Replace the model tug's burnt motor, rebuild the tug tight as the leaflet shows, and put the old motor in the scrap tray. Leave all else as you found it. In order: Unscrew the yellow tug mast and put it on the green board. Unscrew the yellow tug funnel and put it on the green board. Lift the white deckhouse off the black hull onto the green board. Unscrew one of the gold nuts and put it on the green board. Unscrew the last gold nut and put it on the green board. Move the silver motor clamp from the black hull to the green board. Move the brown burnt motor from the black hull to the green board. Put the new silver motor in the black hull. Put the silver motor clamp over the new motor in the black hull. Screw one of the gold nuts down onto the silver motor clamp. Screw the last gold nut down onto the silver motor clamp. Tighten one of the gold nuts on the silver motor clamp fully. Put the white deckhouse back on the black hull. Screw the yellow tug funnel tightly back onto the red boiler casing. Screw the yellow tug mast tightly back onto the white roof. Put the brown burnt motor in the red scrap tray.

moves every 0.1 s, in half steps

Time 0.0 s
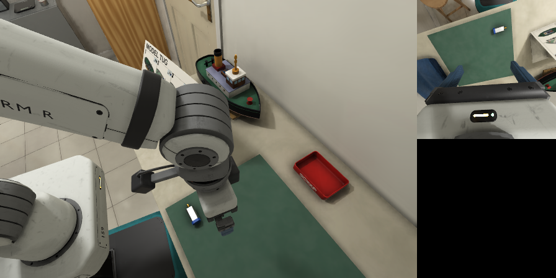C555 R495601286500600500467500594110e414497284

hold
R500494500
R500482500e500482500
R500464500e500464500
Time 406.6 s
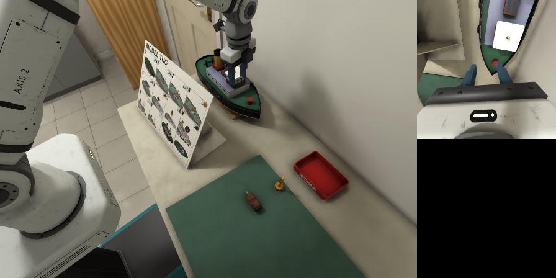C555 R517622394500600500570500572046e456514345

R535530401500462500500
R534532399499462498500
R534532399499462498500
R534532399500462500500
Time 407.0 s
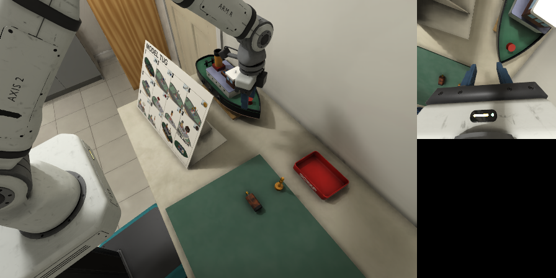C555 R524629374500600501548499588046e461512336

R536532398500462500500
R536532398500462500500
R534532399499462498500
R534532399499462498500
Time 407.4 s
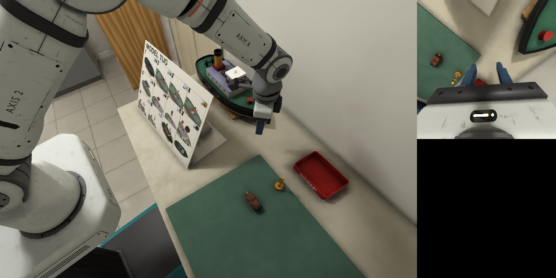C555 R531636353500600501522499598046e468514326

R535532401500462500500
R537532400498462501500
R537532400499462498500
R534528404499464498500
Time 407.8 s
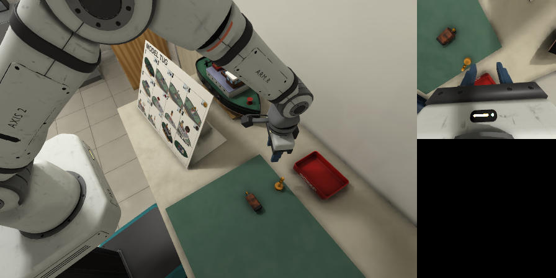C555 R539642332500600501495499600046e474518316

R528526412500468500500
R522520434500476500500
R514514458499484498500
R505506481499492498500
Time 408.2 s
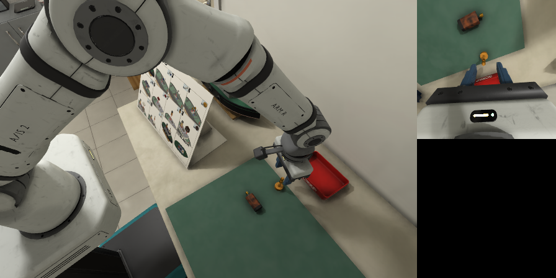C555 R543647318500600501478499598046e478521308

hold
R502500499
hold
hold
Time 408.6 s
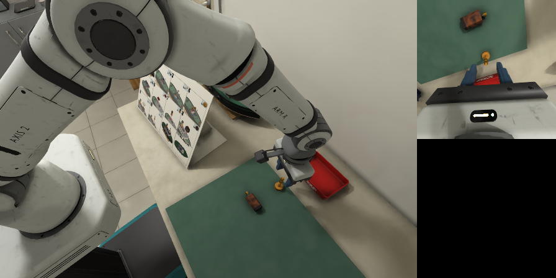C555 R543647317500600501476499597046e479522308

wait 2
R499512498
R499530498498500501500
R499556498
R500572500
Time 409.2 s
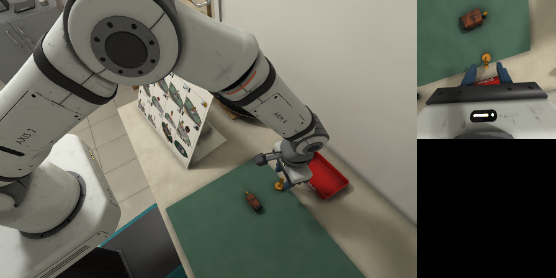C555 R543651317500600500476500597046e481526308

R500574500
R500562500
R500544500
R500526500
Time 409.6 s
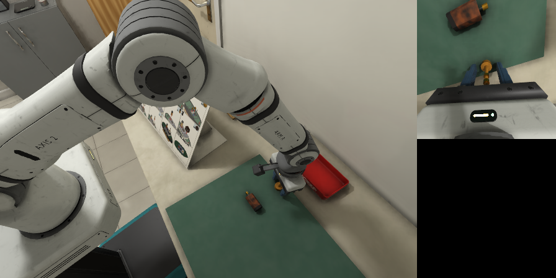C555 R543665317500600500476500597046e485535309

R500512500
hold
hold
R500500500500500500473
hold
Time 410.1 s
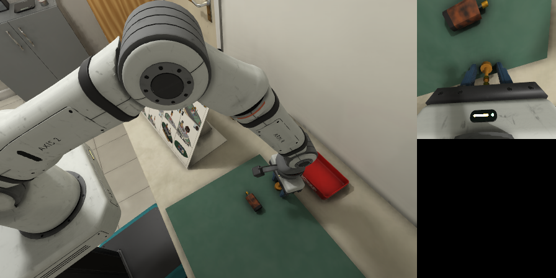C555 R543668317500600500476500597046e486536309

hold
hold
hold
hold
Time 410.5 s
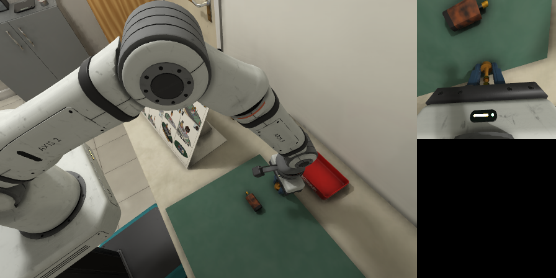C555 R543668317500600500476500597025e486536309

hold
R500500500500500500492
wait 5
R500486500500498500500
R498470505500494500500
R492450529502474499500
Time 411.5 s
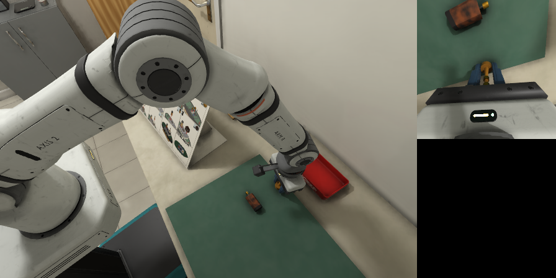C555 R543665317500600500474500597025e485534309

R482444554500450500500
R477446580500428500500
R474452594500416500500
R471458599501410502500
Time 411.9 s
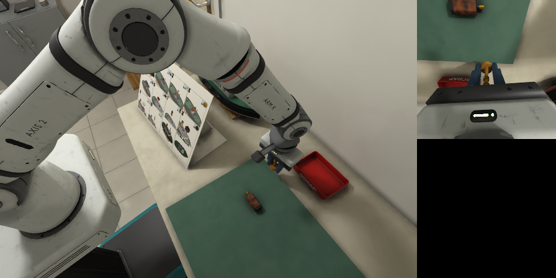C555 R539654332500600500434500575025e479526317

R470458599501408502500
R470460601502408499500
R472460601502408499500
R471460599500408500500
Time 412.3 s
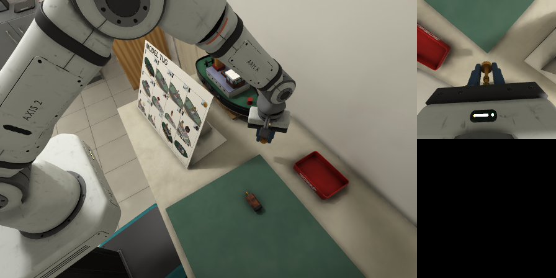C555 R534646353500600500402500519025e472521328

R471458599500408500500
R470460599502408499500
R470460601503408501500
R471460599501408502500
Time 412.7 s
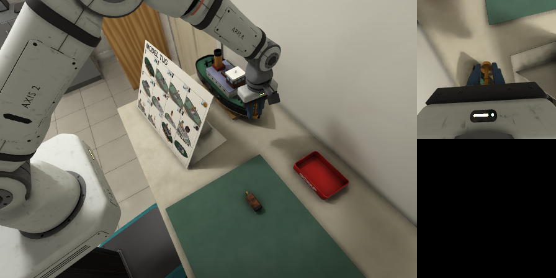C555 R528638373500600500411500454025e466519337

R472458601500408500500
R471458599502408499500
R470458599502408499500
R471460599502408499500
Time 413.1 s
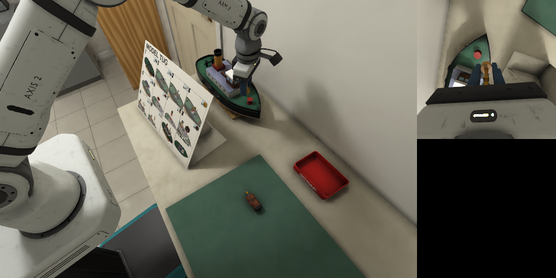C555 R522629394500600500458500409025e460519346

R473462598500410500500
R474466589501418502500
R477472575501430502500
R485486551502452499500
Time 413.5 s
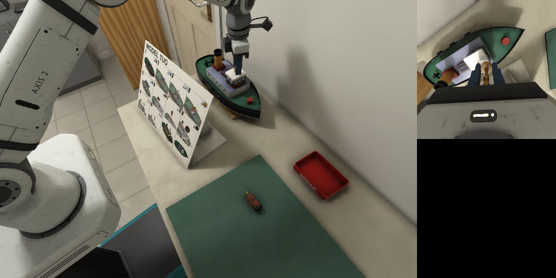C555 R517622413499600500515500401025e456523355

R492500529502472499500
R497506510
R499502503
hold
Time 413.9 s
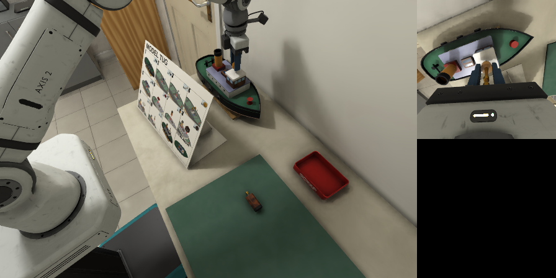C555 R516623416500600500527500404025e456525356

R500498500500500500500
hold
hold
hold
R499502498
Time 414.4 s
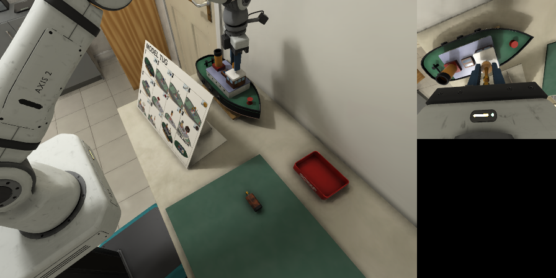C555 R516622416500600500528500404025e456525356

R502506499
R502510499
R502510499
R499510498
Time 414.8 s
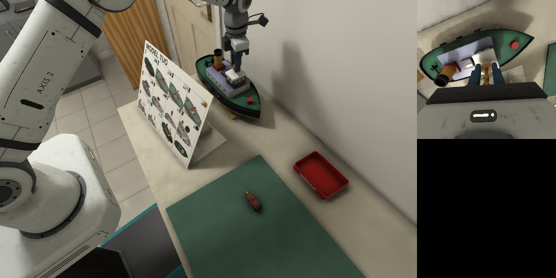C555 R516624416500600500528500404025e456526357

R499510498
R500510500
R500510500
R500510500
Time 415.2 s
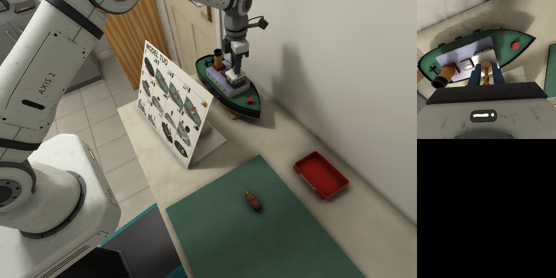C555 R516626416500600500528500404025e457527357

R500500500
R500498500
hold
hold
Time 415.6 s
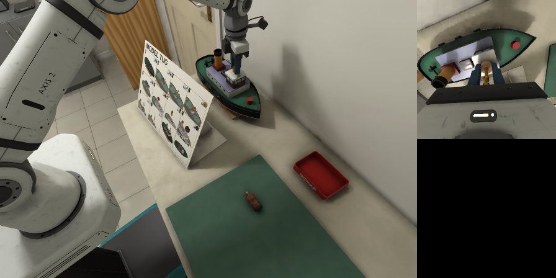C555 R516626416500600500528500404025e457527357

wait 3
R499502498
hold
R500504500
R500504500
hold
hold
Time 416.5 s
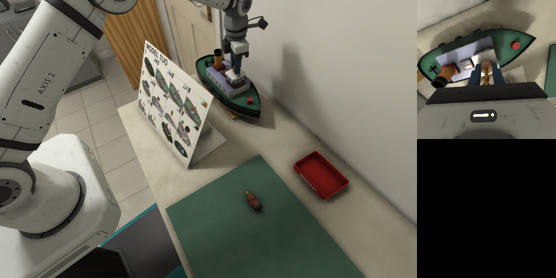C555 R516626416500600500528500404025e457527357

R500506500
R502502499
hold
R502502499
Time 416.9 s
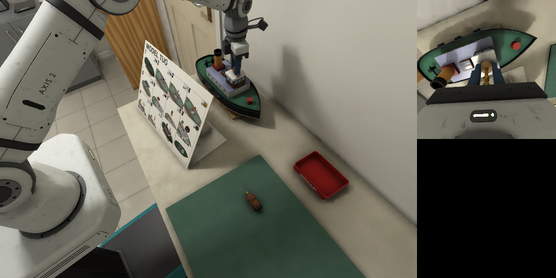C555 R516627416499600500528500404025e457527357

R500504500
R500506500
hold
R502504499
R500504500
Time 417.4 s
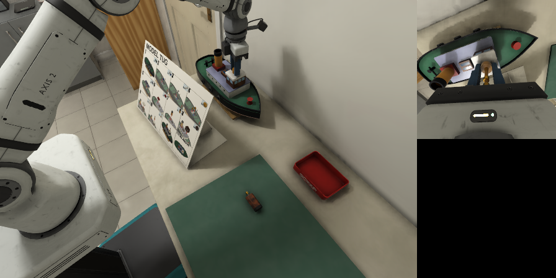C555 R516628416500600500527500404025e457528357

R500506500
R500508500
hold
R500506500
hold
hold
R500500500
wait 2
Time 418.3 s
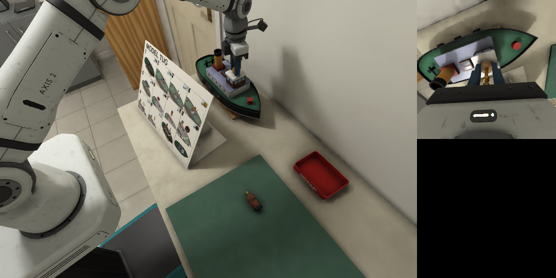C555 R516628416500600500527500404025e457528357

hold
hold
R500500500500526500500
R501500502500556500500
R503502501499584498500
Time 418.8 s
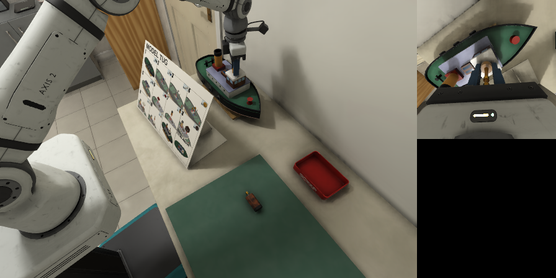C555 R516628416500600500502500400025e457528357

R503502501499600498500
R503502501500610500500
R503502501498612501500
R503502501498612501500
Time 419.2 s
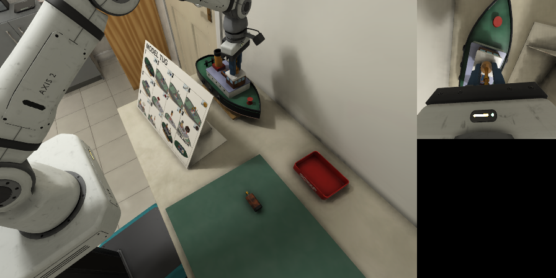C555 R516628417500600500432500427025e457528358

R503502501498612501500
R503502501498612501500
R503502501498612501500
R502502499498612501500
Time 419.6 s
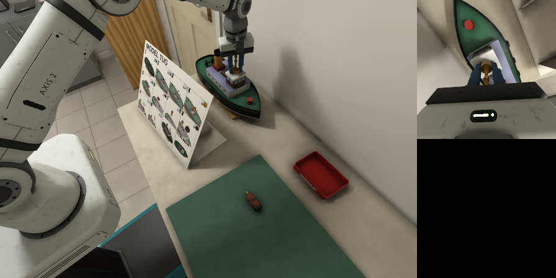C555 R516628417500600500401500488025e457528358

R502502499500612500500
R502502499500612500500
R502502499498612501500
R502502499500612500500
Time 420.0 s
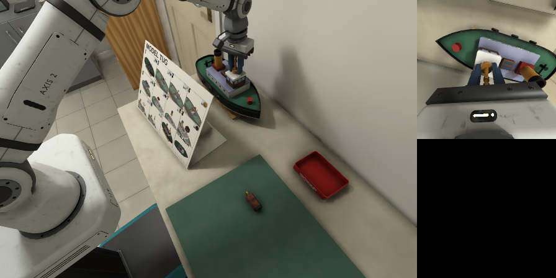C555 R517628417500600500429500570025e457528358

R502502499500612500500
R502502499500612500500
R502502499500612500500
R502502499500612500500
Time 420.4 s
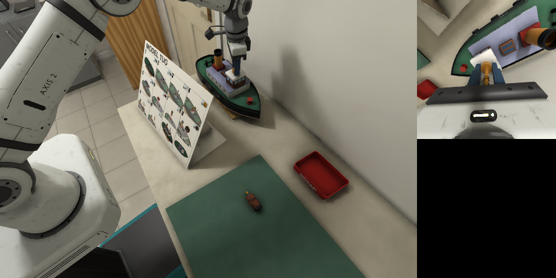C555 R517628416500600500500500600025e457528358

R500502500500614500500
R500502500500614500500
R500502500500612500500
R500502500500612500500
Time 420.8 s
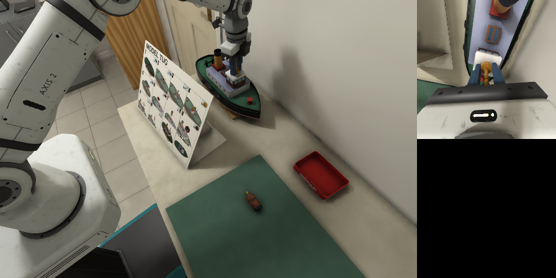C555 R517628416500600500565500576025e457528358

R500502500500612500500
R500502500500612500500
R500502500500608500500
R500502500500594500500
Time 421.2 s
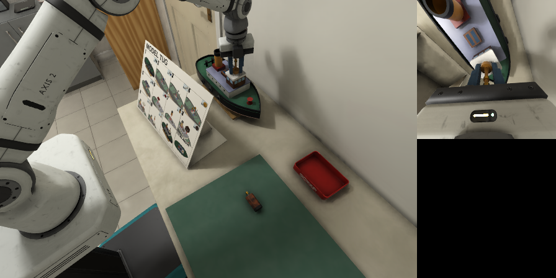C555 R517628416500600500600500499025e457528357

R500502500500574500515
R500502500500542500508
R500502500500516500500
hold
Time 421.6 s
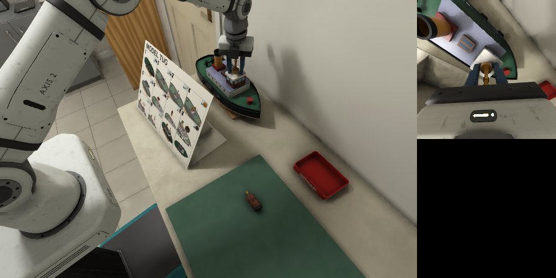C555 R517629416500600500596500473033e457528358

hold
R500498500
hold
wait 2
R500498500500474500500
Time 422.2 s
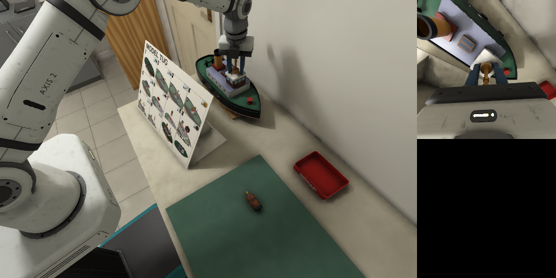C555 R517628416500600500597500474033e457528358

R500498500500444500500
R500500500500416500500
R500500500500398500500
R500498500500390500500
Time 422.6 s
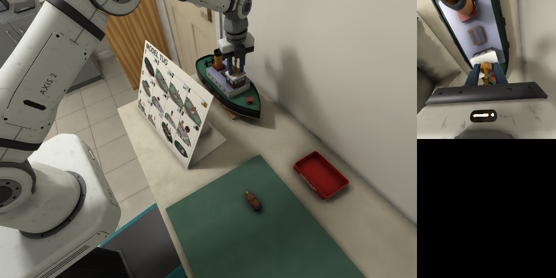C555 R517628416500600500597500526033e457528358

R498498501500388500500
R498498501501388502500
R500500500501388502500
R502500499500388500500
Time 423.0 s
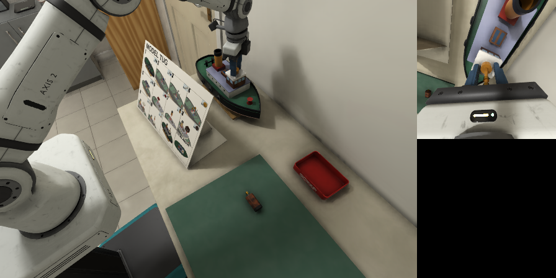C555 R517628416500600500540500592033e457528358

R500500500500388500500
R498498501500388500500
R500498500500390500500
R500500500500388500500
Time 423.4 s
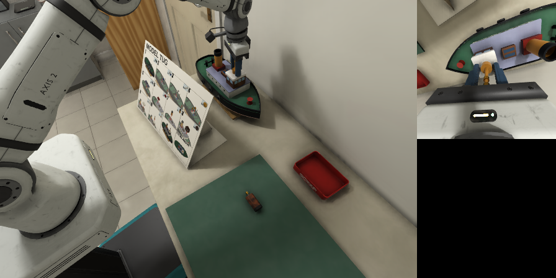C555 R517628416500600500463500593033e457528358

R500500500500388500500
R500500500500388500500
R499498498500388500500
R499498498500388500500
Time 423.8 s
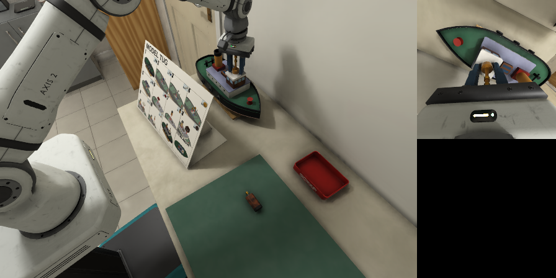C555 R517628416500600500407500538033e457528358

R500500500500388500500
R500500500500388500500
R498500501501388502500
R498500501501388502500
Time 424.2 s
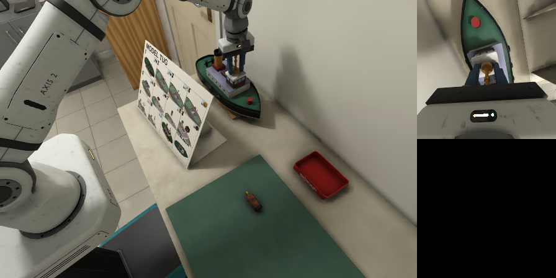C555 R517628416500600500405500469033e457528358

R500500500502388499500
R500500500502388499500
R499498498500390500500
R499498498500390500500
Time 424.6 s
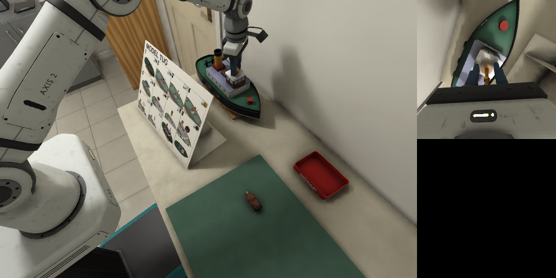C555 R517628416500600500455500410033e457528358

R500500500502390499500
R500500500502406499500
R500500500500426500500
R500498500500458500500
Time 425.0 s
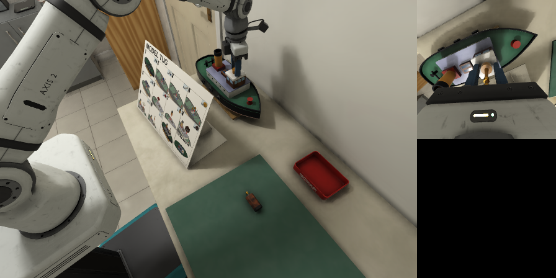C555 R517628416500600500525500403033e457528358

R500500500500484500500
hold
R500500500500500500486
hold
hold
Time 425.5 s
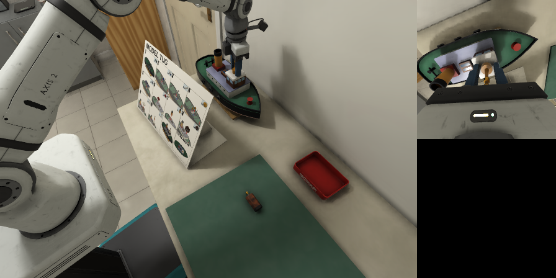C555 R517628417500600500528500404033e457528358

hold
hold
hold
R500498500500506500493
R500498500500528500504
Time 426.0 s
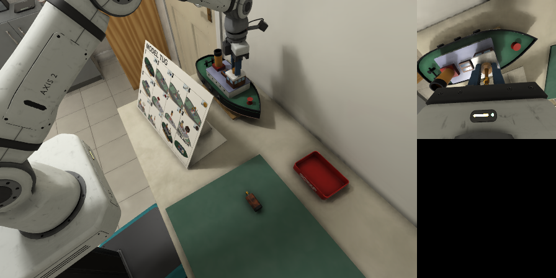C555 R517628416500600500528500404024e457528358

R500498500500554500500
R500498500500582500500
R500498500500600500500
R498498501500610500500
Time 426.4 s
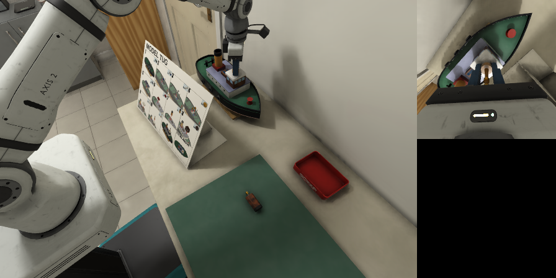C555 R517628416500600500474500403024e457528358

R498498501500612500500
R498500501498612501500
R499500503498612501500
R501500502500612500500
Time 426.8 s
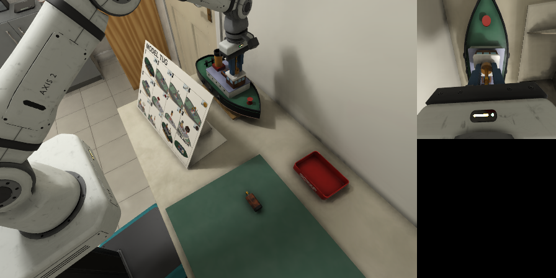C555 R517628416500600500413500451024e457528358

R501500502500612500500
R501500502500612500500
R501500502500612500500
R501500502500612500500
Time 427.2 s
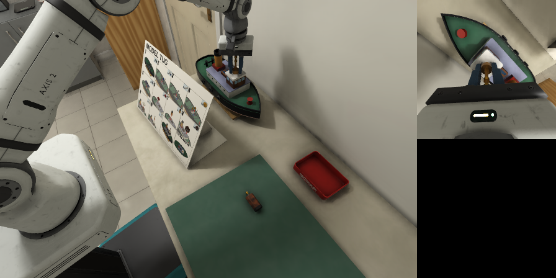C555 R516628416500600500404500528023e457528358

R501500502500612500500
R503500501500612500500
R503500501500612500500
R503500501500612500500
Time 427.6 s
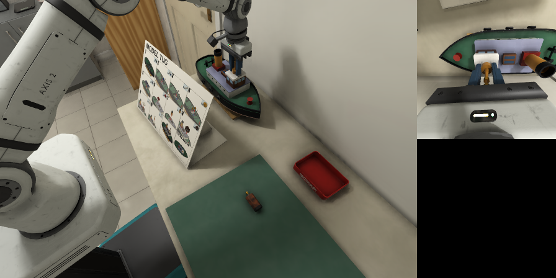C555 R516628416500600500445500583023e457528358

R503500501500612500500
R503500501500612500500
R503500501500612500500
R502500499500612500500
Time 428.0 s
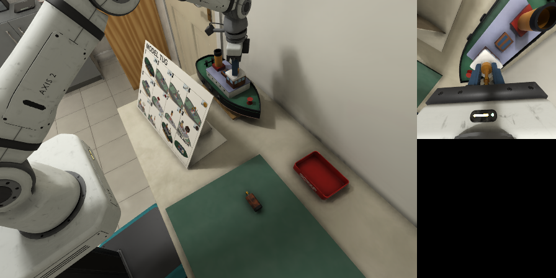C555 R516628416500600500530500595023e457528358

R502500499500612500500
R502500499500612500500
R502500499500612500500
R502500499500612500500
